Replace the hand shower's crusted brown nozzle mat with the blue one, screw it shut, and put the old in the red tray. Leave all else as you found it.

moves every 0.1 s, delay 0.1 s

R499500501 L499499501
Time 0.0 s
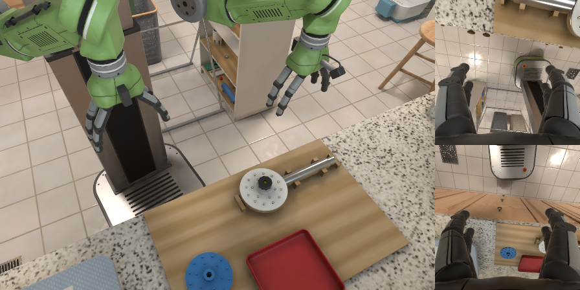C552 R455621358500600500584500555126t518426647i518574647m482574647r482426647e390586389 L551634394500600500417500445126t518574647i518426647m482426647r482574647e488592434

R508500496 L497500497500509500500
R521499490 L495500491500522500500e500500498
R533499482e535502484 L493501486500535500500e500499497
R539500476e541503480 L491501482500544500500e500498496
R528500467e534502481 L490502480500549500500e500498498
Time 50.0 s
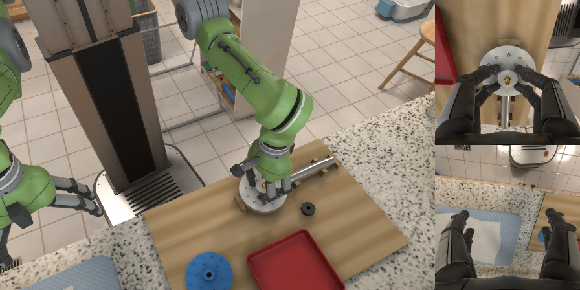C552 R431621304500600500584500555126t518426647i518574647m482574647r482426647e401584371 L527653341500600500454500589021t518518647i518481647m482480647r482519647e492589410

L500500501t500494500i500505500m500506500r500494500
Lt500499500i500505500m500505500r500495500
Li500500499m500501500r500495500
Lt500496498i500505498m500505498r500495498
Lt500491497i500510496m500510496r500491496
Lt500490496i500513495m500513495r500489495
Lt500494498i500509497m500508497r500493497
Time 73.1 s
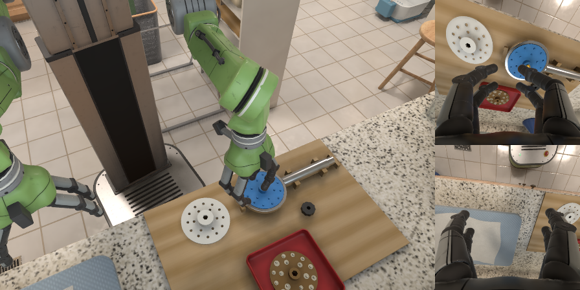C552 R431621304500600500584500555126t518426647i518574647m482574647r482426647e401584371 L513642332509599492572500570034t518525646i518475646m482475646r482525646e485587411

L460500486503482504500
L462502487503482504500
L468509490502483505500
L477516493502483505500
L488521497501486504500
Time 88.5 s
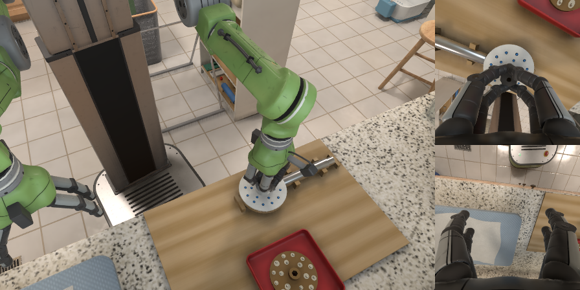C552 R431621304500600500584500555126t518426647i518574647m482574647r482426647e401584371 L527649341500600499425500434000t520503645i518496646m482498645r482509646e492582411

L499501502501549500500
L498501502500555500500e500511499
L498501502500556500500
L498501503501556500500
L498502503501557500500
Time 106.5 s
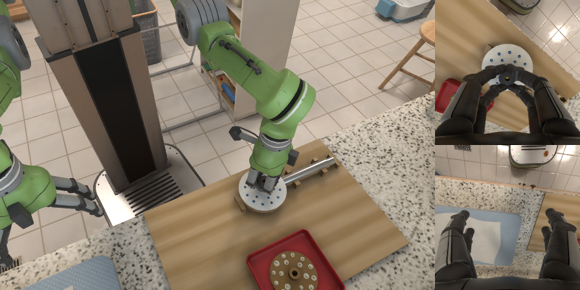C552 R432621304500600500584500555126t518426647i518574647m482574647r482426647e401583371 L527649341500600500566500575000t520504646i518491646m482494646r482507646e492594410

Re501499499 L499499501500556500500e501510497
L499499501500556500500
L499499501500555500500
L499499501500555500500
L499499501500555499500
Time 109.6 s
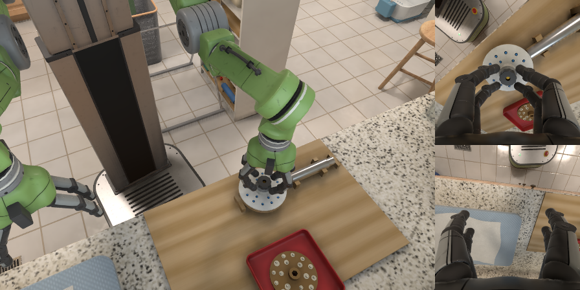C552 R431621304500600500584500555126t518426647i518574647m482574647r482426647e401583371 L527649341500600500600500499026t518521646i518479647m482480647r482521647e492597410

L500500501500444500500
L500499501500444500500e500495500
L499499501500445500500
L499499501499445500500
L499500501499444500500
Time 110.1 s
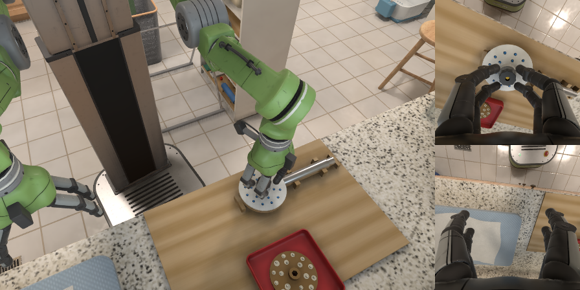C552 R432621304500600500584500555126t518426647i518574647m482574647r482426647e401583371 L527649341500600500553500585026t518521646i518479647m482480647r482521647e492593410

L500499501500445500500
L500499501500444500500
L500499501500444500500
L500499501500444500500
L500499501500445500500e500494500
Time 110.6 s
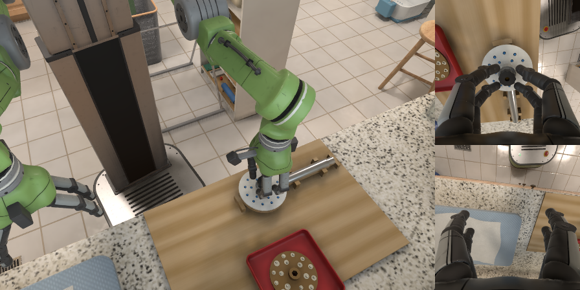C552 R431621304500600500584500555126t518426647i518574647m482574647r482426647e401583371 L527649341500600501455500589026t518521646i518479647m482480647r482521647e492588410

L499499501499445500500
L499500501499445500500
L500499501500444500500
L500499501500444500500
L500499501500445500500
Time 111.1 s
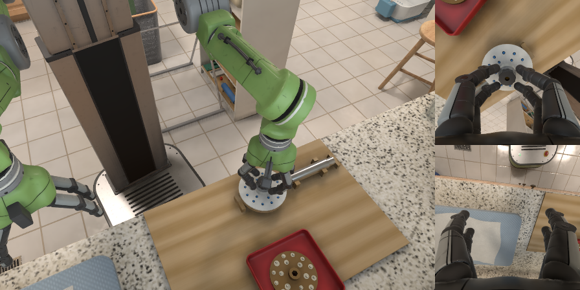C552 R431621304500600500584500555126t518426647i518574647m482574647r482426647e401583371 L527649341500600500400500508026t518521646i518479647m482480647r482521647e492584410

L499500501500445500500e500495499
L499499501500446500500
L499499501500454500500
L500499501500464499500
L500499501500479499500
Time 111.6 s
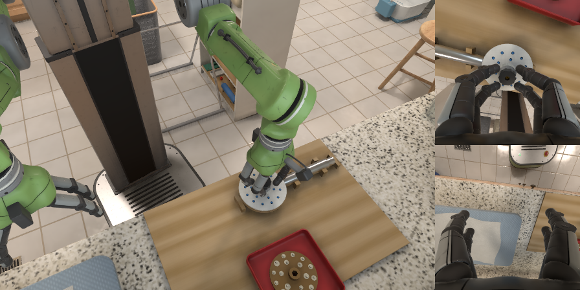C552 R431621304500600500584500555126t518426647i518574647m482574647r482426647e401583371 L527649341500600500431500428026t518521646i518479647m482480647r482521647e492581410

L499499501500493500500
hold
L500500501
Lt500498500i500503500m500503500r500497500
Lt500495500i500505500m500505500r500495500
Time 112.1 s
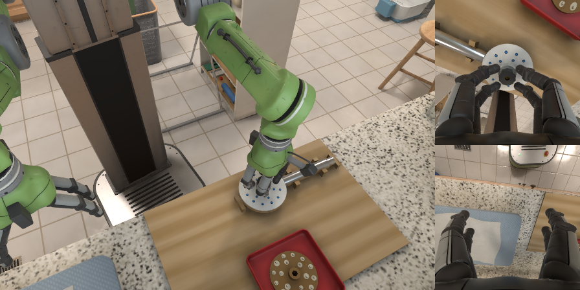C552 R431621304500600500584500555126t518426647i518574647m482574647r482426647e401583371 L527649341500600500435500424025t518521646i518480647m482480647r482520647e492581410

L500499501500501500500
Lt500495500i500505500m500505500r500495500
L499499501500501500500t500495500i500505500m500505500r500495500
Li500505500m500505500r500495500
L499499501500501500500t500495500i500505500m500505500r500495500
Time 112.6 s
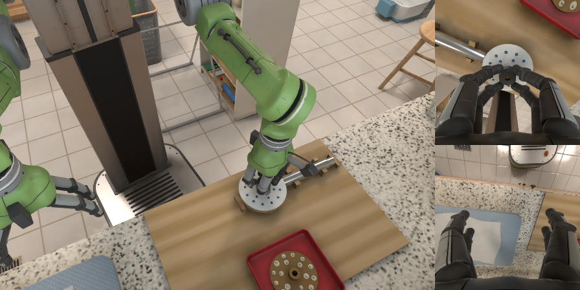C552 R432621304500600500584500555126t518426647i518574647m482574647r482426647e401583371 L527649341500600500434500425011t518513647i518486647m482487647r482513647e492581410

Lt500495500i500500499m500505500r500495500
L500500501499502500500t500495500m500505500r500494500
L500500501499503500500t500494500m500506500r500494500
L500500501500504500500t500494500r500494500
L500500501500510500500t500496498i500504499m500506497r500494497
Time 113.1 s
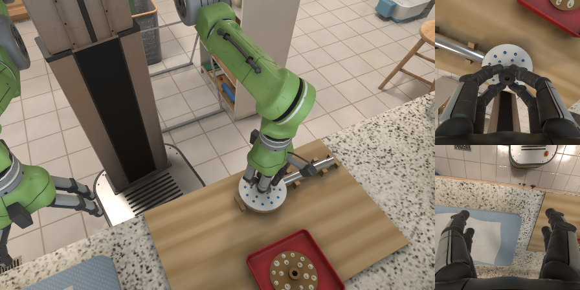C552 R431621304500600500584500555126t518426647i518574647m482574647r482426647e401583371 L527649341500600500431500428008t519509648i518485646m482491648r482509648e492581410

L500501501500519500500t500490495i500513496m500514494r500487494
L500501501500534500500t500487493i500519493m500520490r500481490
L500500501500548500500t499487494i500518493m500519491r500481491
L500499501500554500500r500482491e500510500
L500499501500555500500
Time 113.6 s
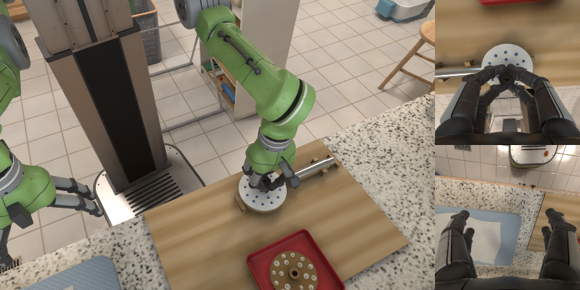C552 R432621304500600500584500555126t518426647i518574647m482574647r482426647e401584371 L527649341500600500401500486000t520505646i518490646m482495646r482505646e492584410

L500499500500555500500
L500499500500556500500
L500499500499556500500
L499499500500555500500
L499499500500555500500
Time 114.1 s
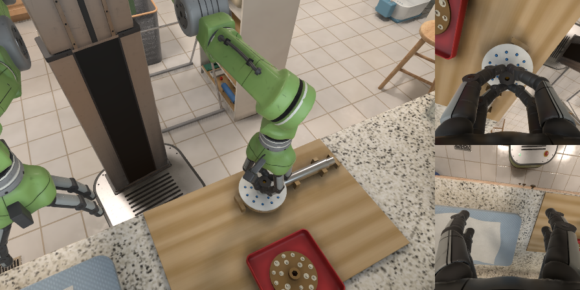C552 R432621304500600500584500555126t518426647i518574647m482574647r482426647e401584371 L527649341500600500436500577000t520505646i518490646m482495646r482505646e492588410

L499499500500555500500
Re500499499 L499499500500556500500e501511499
L499499501500555500500
L498499501500555500500
L498499501500555500500
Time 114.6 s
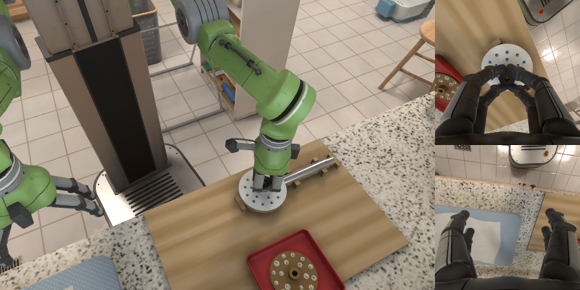C552 R432621304500600500584500555126t518426647i518574647m482574647r482426647e401583371 L527649341500600500532500595000t520505646i518490646m482496646r482505646e492593410

L498499501500555500500
L498499501500555500500
L498499501500556500500
L498500501500555500500
L499500501500555500500
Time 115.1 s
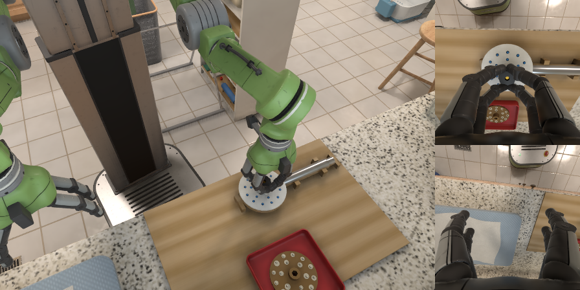C552 R432621304500600500584500555126t518426647i518574647m482574647r482426647e401583371 L527649341500600500597500523000t520505646i518491646m482496646r482506646e492596410

L499500501500555500500
L499499501500555500500
L499499502500556500500
L499500502500556500500
L499500502500555499500
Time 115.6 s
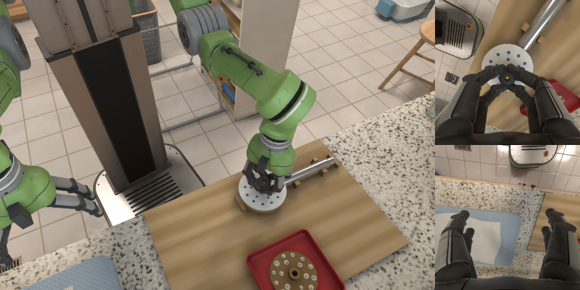C552 R432622304500600500584500555126t518426647i518574647m482574647r482426647e401583371 L527649341500600500571500429000t520505646i518490646m482496646r482505646e493599409

Re501499499 L499499502500554500500e501510497
L500499501500554500500
L500500501500546500500
L500499501500536500500
L500499501500520500500
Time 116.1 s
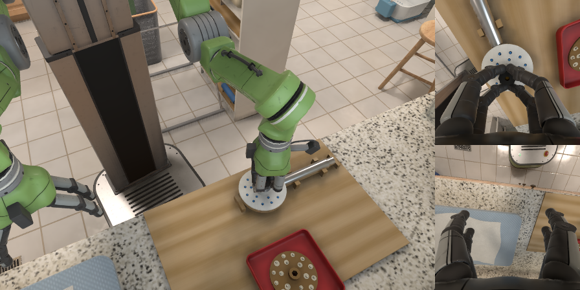C552 R431621304500600500584500555126t518426647i518574647m482574647r482426647e401583371 L527649341500600500492500400000t520504646i518490646m482496646r482505646e493603409

L500499501500507500500t499492496i500513495m500513494r500485493
Lt499494497i500510496m500510495r500488494
hold
Lr500488495
Lt499499498i500505497m500504497r500494496
Lt499508500i500496499m500493499r500506499
L500499501500498500500t499515501i500490501m500485501r500514500
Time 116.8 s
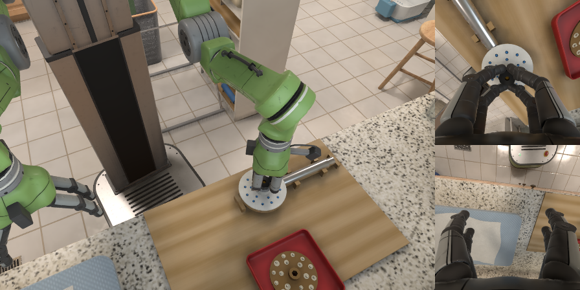C552 R431621304500600500584500555126t518426647i518574647m482574647r482426647e401583371 L527649341500600500486500401001t520507645i518490645m482494646r482507646e493603409

L500499501499496500500t499515501i500489501m500484501r500515500
L500499501499491500500t498513501i500489502m500484502r500514501
L500500501500483500500t499504500i500495500m500491500r500506500
L499500501500467500500i500499500m500498500r500501500
L499499501500453500500t500498500i500501500m500502500
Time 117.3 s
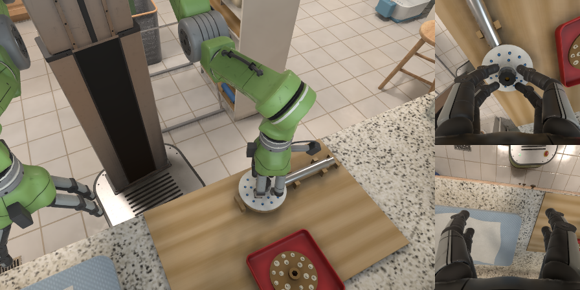C552 R432621304500600500584500555126t518426647i518574647m482574647r482426647e401583371 L527649341500600500514500401028t518522647i518478646m482477647r482522646e493602409

L499499502500447500500
L500499501500445500500
L500499501500445500500
L500499501500445500500
L499500501500446500500
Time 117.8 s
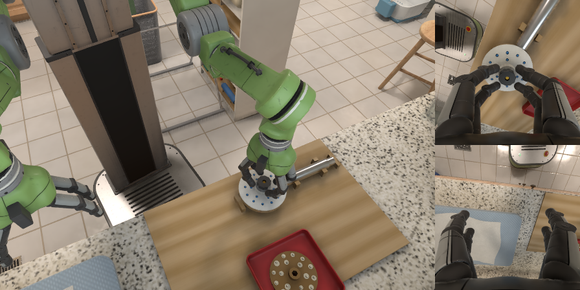C552 R431621304500600500584500555126t518426647i518574647m482574647r482426647e401583371 L527649341500600500591500458026t518521647i518479647m482479647r482521646e492599410

L499499501500446500500
L499499501500445500500
L500499501500445500500
L500499501500446500500e501495499
L500499501500446500500
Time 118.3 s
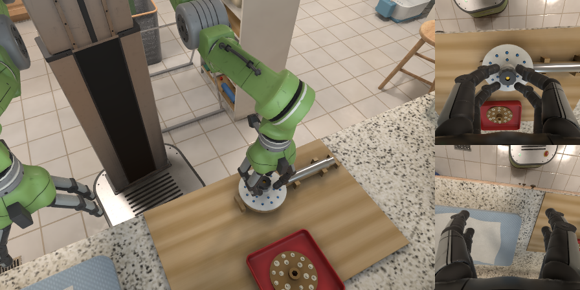C552 R431621304500600500584500555126t518426647i518574647m482574647r482426647e401583371 L527649341500600500584500554026t518521647i518479647m482479647r482521646e492595410

L500500501500445500500
L500499501500445500500
L499499501499445500500
L499499501499446500500
L499500501500445500500
